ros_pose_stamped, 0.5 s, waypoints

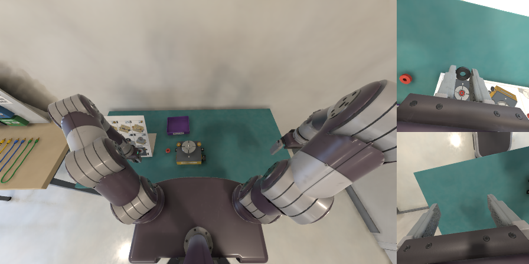R 266 -392 305, 0 0 -100, 0 100 0, 94. L 307 374 92, 0 -1 -100, -3 100 -1, 29. Base. Head 0 57. Camera 11 0 861, 54 0 -84, 0 -100 0
right_pose: {position: {x: 0.2663, y: -0.3917, z: 0.3054}, orientation: {x: 0.000, y: 1.000, z: 0.002, w: 0.002}}
right_gripper: {position: 0.0940}
left_pose: {position: {x: 0.3073, y: 0.3743, z: 0.0920}, orientation: {x: -0.013, y: 1.000, z: -0.006, w: 0.000}}
left_gripper: {position: 0.0290}
base: {forward: 0.0000, left: 0.0000, turn_left: 0.000}
head: {pan: -0.002, tilt: 0.995}

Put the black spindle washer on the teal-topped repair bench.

right_pose: {position: {x: 0.2663, y: -0.3910, z: 0.3056}, orientation: {x: 0.000, y: 1.000, z: 0.001, w: 0.002}}
left_pose: {position: {x: 0.2896, y: 0.4315, z: 0.0324}, orientation: {x: -0.013, y: 1.000, z: 0.002, w: -0.001}}
left_gripper: {position: 0.0240}
base: {forward: 0.0001, left: -0.0002, turn_left: 0.000}
